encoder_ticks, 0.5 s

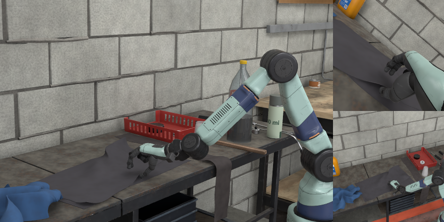R joints -5 29 -1 106 56 -36 -38, 661 -53 930, 48 -26 -84, 74 -39 55, 36, tips 15 21 125, 23 73 125, 6 72 125, -10 40 66, -21 39 59. Camera 687 1647 1524, -7 -97 -22, -100 7 2
1990,2379,2032,3258,2689,1636,1618,36,15,21,125,23,73,125,6,72,125,-10,40,66,-21,39,59

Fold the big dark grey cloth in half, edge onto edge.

1976,2423,2037,3303,2532,1432,1780,36,15,21,124,23,73,125,6,72,125,-10,40,66,-20,39,60
